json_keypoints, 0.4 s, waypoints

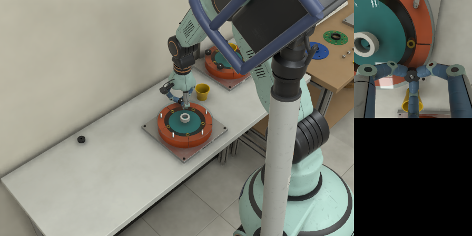R 429 -117 890, 0 0 -100, 81 -59 0, 14, tips 0 -18 132, 13 7 131, -11 8 130. Base. Camera -211 755 1932, 42 -55 -72, -79 -61 1
{"arm": {"points": [429.1, -117.9, 1009.6, 415.0, -107.4, 889.7, 442.7, -127.6, 889.6], "thumb": [0.0, -17.9, 131.5], "index": [12.8, 6.8, 131.1], "middle": [-10.6, 7.8, 129.9]}, "base": [0.0, 0.0, 0.000]}

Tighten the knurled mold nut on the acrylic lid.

{"arm": {"points": [428.5, -117.3, 1010.5, 421.8, -110.1, 890.5, 435.7, -124.6, 890.6], "thumb": [0.0, -8.3, 126.0], "index": [-1.4, 0.0, 121.0], "middle": [-0.5, 0.0, 122.5]}, "base": [0.0, -0.1, 0.000]}
